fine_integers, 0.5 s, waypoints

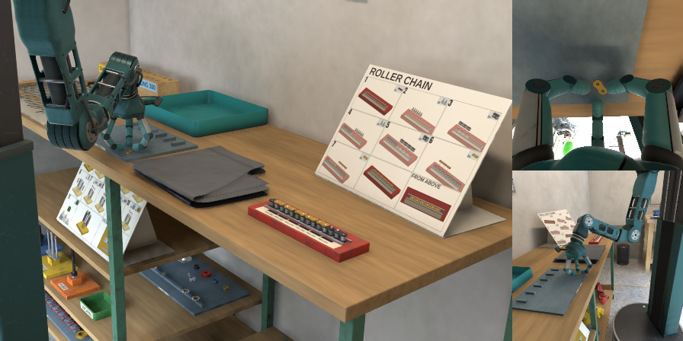R 470 127 15, 0 0 -100, -82 -58 0, 27, tips 0 -21 136, 20 11 136, -18 11 136. Base. Camera -835 -966 551, 83 45 -33, 49 -87 3
46982,12716,1497,-27870,14446,43,2692,0,-2135,13601,1984,1145,13594,-1820,1051,13610,0,0,0

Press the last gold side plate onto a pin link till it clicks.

47014,12594,3953,-28778,12506,13,2625,0,-2139,13702,1881,1044,13594,-1821,1051,13711,-1,6,2
